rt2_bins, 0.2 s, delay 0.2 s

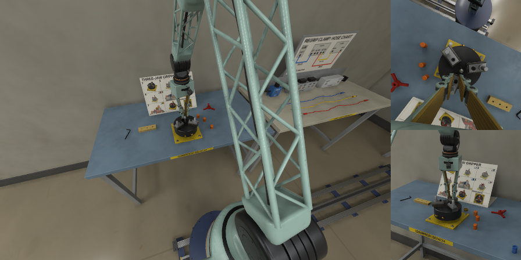R 742 85 149, 0 0 -100, -29 96 0, 19. Camera 56 190 745, 65 -17 -74, -26 -97 0

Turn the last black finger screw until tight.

0 129 127 128 128 128 172 255
